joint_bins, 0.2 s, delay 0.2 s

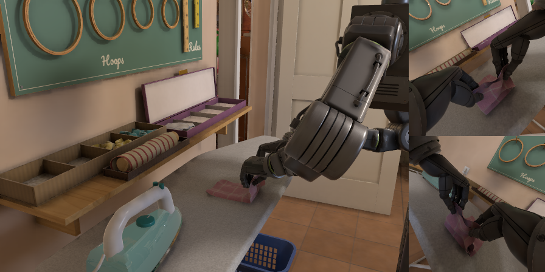R joints -21 0 -37 118 2 -39 -2, 332 96 946, 23 41 -88, 79 46 41, 0, tips 14 33 105, 19 43 106, 2 37 105, -10 38 103, -23 40 92. L joints 3 70 -65 134 -39 -42 105, 328 167 946, 28 -32 -91, -92 17 -34, 0, tips 13 -35 103, 16 -47 105, 3 -45 105, -11 -40 102, -23 -42 92. Torso joints 868. Base. Camera -9 1013 1366, 48 -82 -30, -86 -50 0

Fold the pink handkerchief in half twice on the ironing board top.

147 131 127 123 137 111 146 0 128 128 128 128 128 128 128 128 128 128 128 128 128 128 128 151 128 121 120 171 143 108 0 128 128 128 128 128 128 128 128 128 128 128 128 128 128 128 128 128 128 128
